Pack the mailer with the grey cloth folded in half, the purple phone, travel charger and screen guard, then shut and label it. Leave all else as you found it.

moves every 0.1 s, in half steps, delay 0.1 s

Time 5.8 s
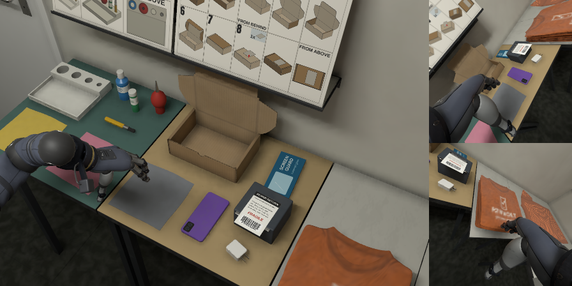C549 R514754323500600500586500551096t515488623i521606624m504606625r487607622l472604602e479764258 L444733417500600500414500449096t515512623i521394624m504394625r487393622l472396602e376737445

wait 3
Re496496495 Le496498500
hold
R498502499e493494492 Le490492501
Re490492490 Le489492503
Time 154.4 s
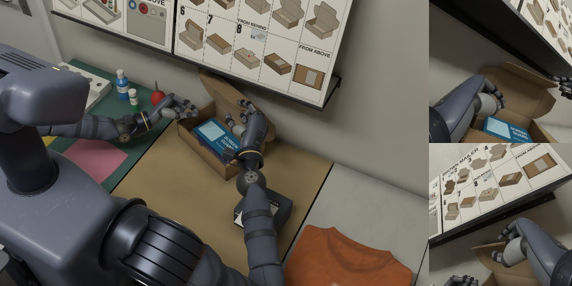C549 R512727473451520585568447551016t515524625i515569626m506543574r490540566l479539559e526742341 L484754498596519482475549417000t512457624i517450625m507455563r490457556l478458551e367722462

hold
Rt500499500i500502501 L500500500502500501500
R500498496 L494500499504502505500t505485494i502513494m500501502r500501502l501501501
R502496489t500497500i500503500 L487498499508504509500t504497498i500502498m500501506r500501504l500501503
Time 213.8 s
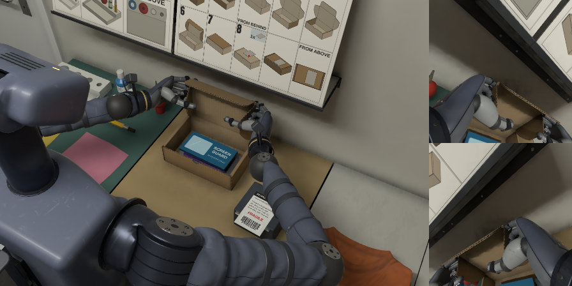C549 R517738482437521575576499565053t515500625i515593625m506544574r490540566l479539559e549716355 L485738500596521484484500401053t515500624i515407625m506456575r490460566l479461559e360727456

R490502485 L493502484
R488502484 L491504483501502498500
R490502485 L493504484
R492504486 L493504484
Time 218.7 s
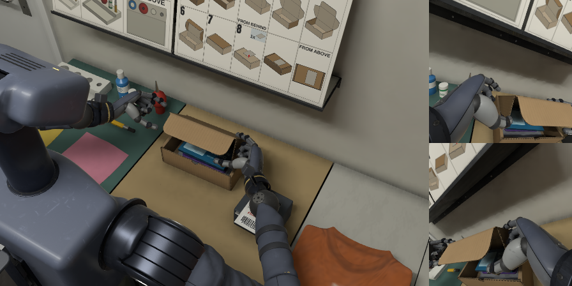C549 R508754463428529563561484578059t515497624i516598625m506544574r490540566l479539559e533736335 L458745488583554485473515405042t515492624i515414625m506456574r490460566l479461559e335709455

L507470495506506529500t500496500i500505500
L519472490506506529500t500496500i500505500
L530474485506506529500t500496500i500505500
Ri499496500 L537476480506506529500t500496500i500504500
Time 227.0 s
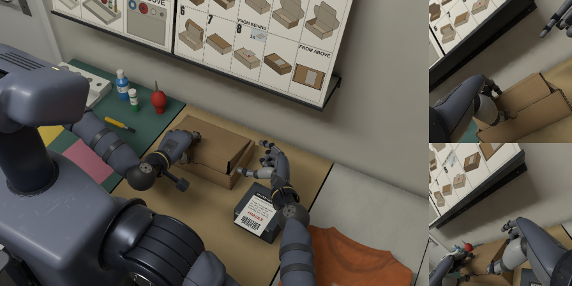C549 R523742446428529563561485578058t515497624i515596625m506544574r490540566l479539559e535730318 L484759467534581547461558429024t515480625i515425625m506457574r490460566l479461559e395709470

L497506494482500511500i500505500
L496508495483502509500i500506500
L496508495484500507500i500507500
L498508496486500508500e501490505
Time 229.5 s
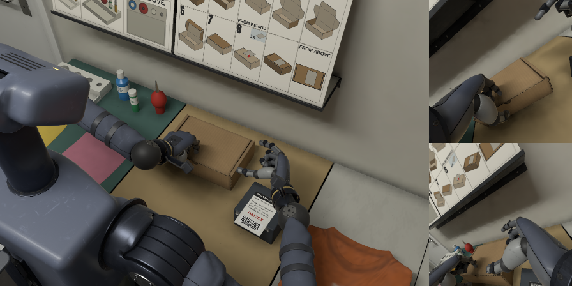C549 R523742446428529563561485578058t515497624i515596625m506544574r490540566l479539559e535730318 L481764463518597518453525415023t515480625i515427626m506457574r490460566l479461559e392705473

L513450530t500496500i500505500m500499500
L518450545499502502500t500493500i500508500m500500501
L521458551t500498499i500503499
L523466552t500494498i500507498m500500498r500500499l500500499e499470509
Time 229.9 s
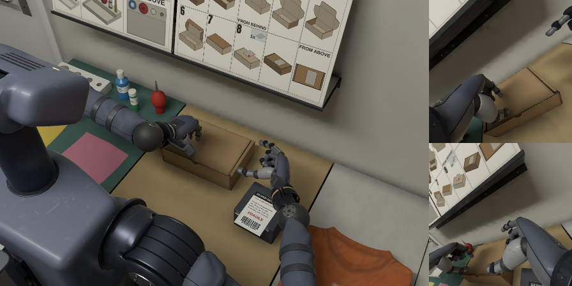C549 R523742446428529563561485578058t515497624i515596625m506544574r490540566l479539559e535730318 L484753469517597517452524416013t515473624i515434626m506456574r490460566l479461559e392698475

L524476555t500497500i500504500m500500499r500500501l500501500e502470508
L524480558t500499501i500502501r500500501
L522488550t500499501i500502501m500500501l500500501
L516494537t500497500i501504500
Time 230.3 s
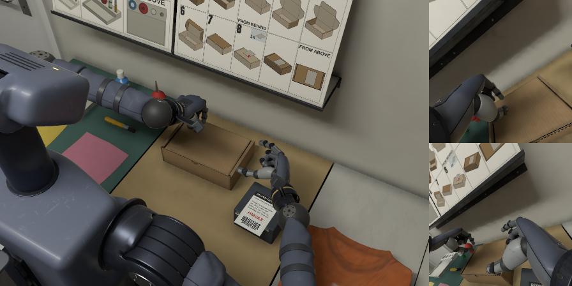C549 R523743446428529563561485578058t515497624i515596625m506544574r490540566l479539559e535730318 L489747482517597517451523416006t515469624i516439625m506456573r490460566l479461559e392692477

L508498518t500496500i501505500
Lt500496500i501505500
Lt500496500i500505500
Lt500496500i500505500
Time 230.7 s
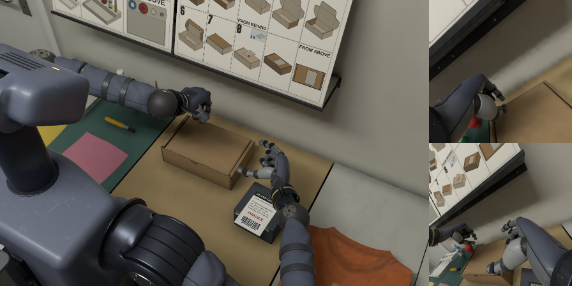C549 R523743446428529563561485578058t515497624i515596625m506544574r490540566l479539559e535730318 L492747487517597517451523416000t515465624i517444626m506456574r490460566l479461560e393692477

Rt500501500i500498500 Lt499496500
R499500490501504494500i500499500 Lt499496500
R498498480503508488500t500504500i500496500 Lt500496500
R497496468504512481500t500506501i500493501 Lt500498500i500502500
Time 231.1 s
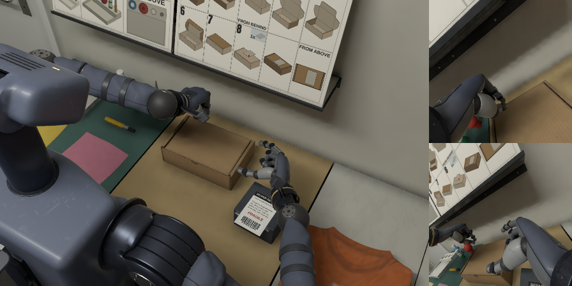C549 R523743445429531564562483577057t515498624i515595625m506544574r490540566l479539559e535729316 L492747487517597517451524416000t515461624i516448626m506456574r490460566l479461560e393692477

R495494460505516475500t500503500i500497500 Lt501495498i501507498m500500499r500500499l500500499
R493494459504516472500t500503500i500497500e549418468 Lt501490496i502512496m500500497r500500497l501500497
R493494459506516473500t500510500i500491500m500500497r500500498l500500498e539426476 L499500502t502485494i503515494
R492498461506516473500t500503500i500496500m500500501r500499500l500500501 L499500502m500500497r500500497l501499497
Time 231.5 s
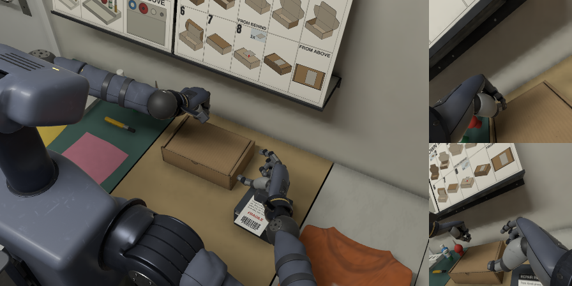C549 R523742437443540572566469569049t515503625i515590626m506544574r490540566l479539559e542716309 L491747487517597517451524416000t515460624i517450625m506456573r490460565l479461559e393692477

R492500461504516472500t500503500i500496500m500500501r500500501l500500501 Lm500500497r500500497l501500497
R491498463504516472500t500502500r500500501 Lt501486495m500500497r500500497l500500498
R491498463506516473500i500496500 Lm500500497r500500497l500500498
R490500464506516473500 Lm500500497r500500497l500500498
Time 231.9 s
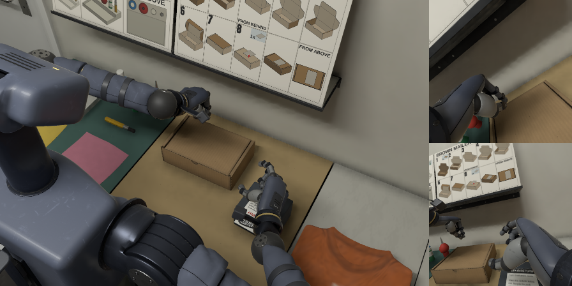C549 R522742429462547580566453559040t515508625i515584626m506544574r490540566l478539560e545707304 L491747487517597517451524416000t516459624i523452625m506456569r491460561l479461555e393692477

R489502466506516473500t500502500i500496500 Lm500500497l500499498
R488502468506518473500 Lm500500497r499499498l500499498
R487504467504518472500t500503500i500496500 Lm500500497
R487508467504516472500 Lm500499498r500499499l500499499
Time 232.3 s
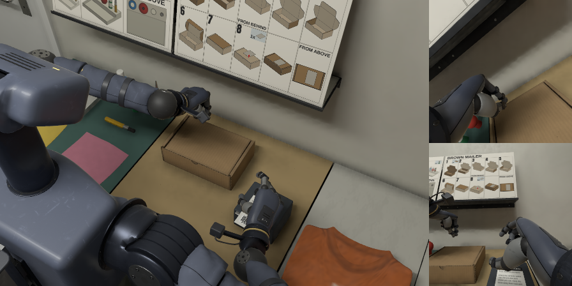C549 R521742421483549586561437548036t515511625i515579626m506544574r490540566l478539560e543707300 L491747487517597517451524416000t515458624i523452625m506456565r490460558l479460552e393692477

R485512466506516473500t500503500i500496500 Lr500499499l500499499
R485516466506516473500t500503500 Lr500499499
R487518467506516473500t500504500i500496500 Lr500499499
R487518470506516473500t500505500 Lr500499499
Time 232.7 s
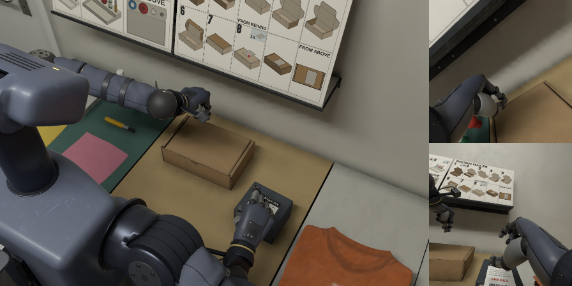C549 R518744413505547588552423538030t515514625i515575626m506544574r490540566l478539560e538711296 L491747487517597517451524416000t514458623i523452625m506455563r490459557l478458551e393692477

R486522471504516472500t500505500i500495500 Lr499499499
R484524475504516472500t500505500
R488524477506518473500t500505500i500496500 Lt503489496i497511495r500499500
R490526481505516475500t500503499
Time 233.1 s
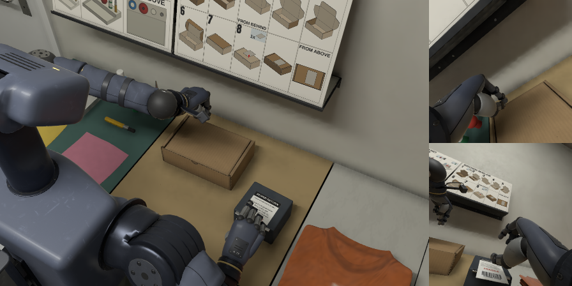C549 R516749407525540588538412529022t515520625i516570626m506544574r490540566l478539560e531718294 L491747487517597517451524416000t513457623i523452625m506455563r490458556l478458551e393692477

R490528485504514477500t500508498i500492498m500500499r500500499l501500499 Li497511495
R491534488503514479500t499503500i499500500m501500500r500501500l501500500 Lt504489496
R493538489505512480500m500500501r500501500 Li498512495
R493544492504512481500m500500501r500500501e472534516
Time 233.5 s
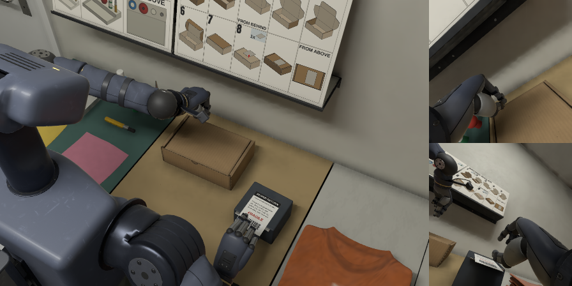C549 R515755403542531585525406522013t515527624i515565625m506544574r490540566l479539559e522727294 L491747487517597517451524416000t511456623i520452625m506455563r490457556l478458551e393692477

R494546494503512483500e472534521 Lt506490497i501512495
R497540498502508485500e472530516 Lt506496500i501503499m500500502r500501501l500500501
R498528499502506489500e480522511 Li501503499m500501504r500501503l501501503
R498514499 Lt506491498i501508497
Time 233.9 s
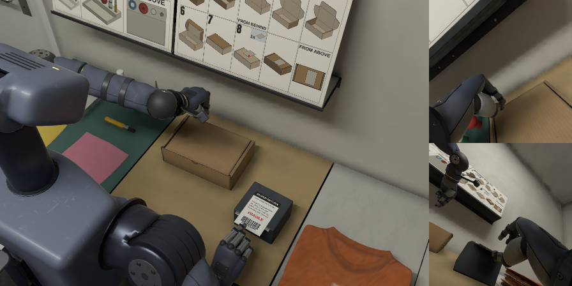C549 R514764401553522582513402518016t515525625i515569626m506544575r490540567l479539560e516734297 L491747487517597517451524416000t510458623i517451625m506455563r490457556l478458551e393692477

Lt506489497i502511496m500500501l500500501
Lt505491497i501509496r500500499
Lt505497499i500502499m500500501r499500500
Lt505493498i500506498m500501503r500501502l501501502
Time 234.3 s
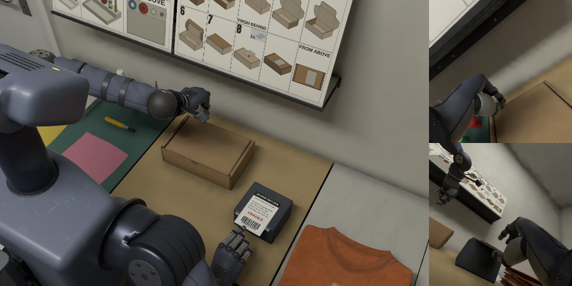C549 R514766401554521581511402517016t515525625i515569626m506544575r490540567l479539560e514735298 L491747487517597517451524416000t510457624i518451625m506456566r490458559l478459553e393692477

Lt507486495i503514494m500501500r500500501l501500500
Rt500496501i500505501m499500504 Lm500500497r500499498l500500499
Rt500485502i500518502m499504521 Lm500500497r500499497l500499498
Rt501475501i506528500m498525542 Lm500499497l500499498
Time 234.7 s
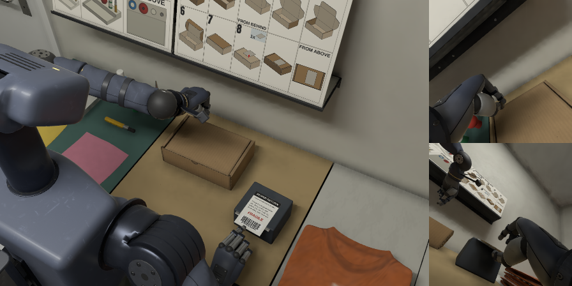C549 R514766401554521581512402517017t515524625i515570626m506543576r490540567l479539560e514735298 L491747487517597517451524416000t510457623i518452625m506456566r490458559l479459553e393692477

Rt501472498i508528497m499548542 Li501512495r500499498
Rt500477496i506519496m500556525 Lm500499498l500500499
Ri504509498m502533507 Ll500500499
Rm502518500 Lt504500501i495500500
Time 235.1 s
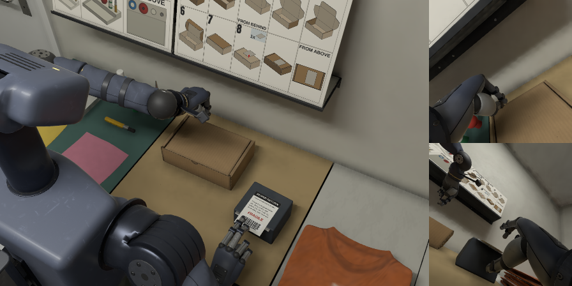C549 R514766401554521581512402517087t515494625i522603625m505589625r490540567l479539560e514735298 L491747487517597517451524416000t512453622i522455624m506455563r490457556l478458551e393692477

Lt503505502i494495501m500501504r500501503l501501503
Lm500501507r500502506l501502505
Rm500501500 Lt508490496i501510495r500502505
Lt508489496m500499500r500500499l500500499
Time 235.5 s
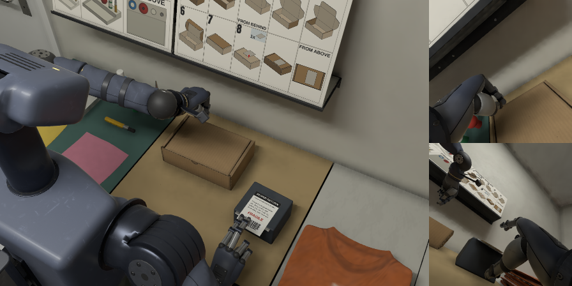C549 R514766401554521581512402517096t515488623i524606624m506606625r490540567l479539560e514735298 L491747487517597517451524416000t508455623i518454624m506456567r490458559l479460554e393692477

Lt508490497m500500497
R502500501t500506502i500499500m500499500r500500499 Li499508497m500500497
R502500504t500510503i500497501m500496501r500500498l500500499 Lm500500497r500499498l500499498
R505502507t500509501i500493501m500492500r500500499l499500500 Lm500500497r500499498
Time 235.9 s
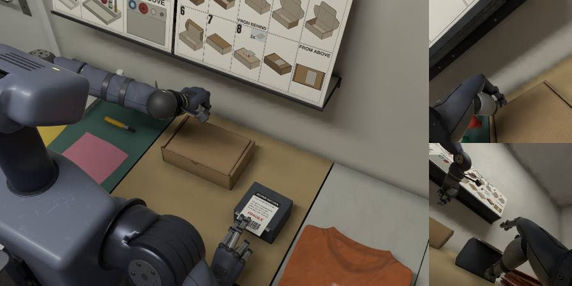C549 R514766401554521581512402517096t515489623i524605625m506606625r490540566l479539560e514735298 L491747487517597517451524416000t510451621i520456623m506456566r490458559l478460553e393692477

R508502509t500504500i500493501m500488500l500500501 Lt507506503i499494502m500500501r500500501l501500501
R509502512t500508499i500488500m500489500r500500501l500500501 Lm500501505r500502504l501501504
R509502512t500510500i500489500m500488500 Lm500501507r500502506l501502505
R509502512t500511500i500490500m500488500 Lm500500506r500501505l500501505
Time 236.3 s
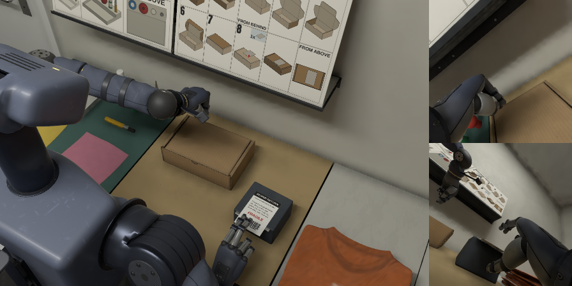C549 R516766403554521581512402517080t515499625i524595626m506594625r490540566l479539560e515736299 L491747487517597517451524416000t507454623i518454624m506456567r490458559l479460554e393692477

R507502511t500511500i500489500m500488500 Lm500500504r500500504
R507502511t500510500i500489500m500488500 Ll500500502
R507502511t500510500i500489500m500488500
R508502509t500509500i500488500m500488500 Lm500500501
